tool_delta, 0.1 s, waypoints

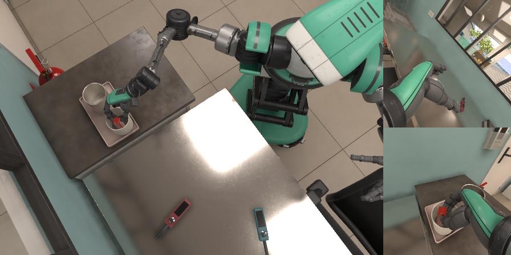R -281 1092 329, -14 86 -49, -98 -5 19, 20, tips 15 28 124, 24 64 126, 6 61 125, -10 43 56, -22 42 51. L 481 913 93, -97 18 -17, -18 -2 98, 96, tips 15 12 123, 21 -106 124, 4 -106 125, -13 -107 122, -28 -104 102. Camera 1194, -1 97 26, 100 1 0

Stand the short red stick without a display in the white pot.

R499501501501501501507t500496500i500504500m500506500r500499501l501499501 L501500501499500500500
